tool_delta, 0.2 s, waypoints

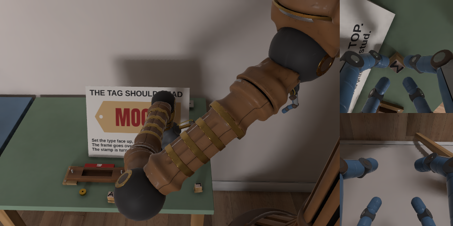R 449 874 1053, -11 99 12, -70 -16 70, 90, tips 0 -55 179, 54 0 179, 0 55 179, -54 0 179. L -36 909 768, 0 100 0, 92 0 -38, 41, tips 0 31 179, 30 0 179, 0 -30 179, -30 0 179. Base. Camera 973, -2 66 75, 100 3 0

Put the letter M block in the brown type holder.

R500500500500500500501i500500500m500500500r500500500 L499500519500500501501t500500500i500500500m500500500r500500500 B500500500
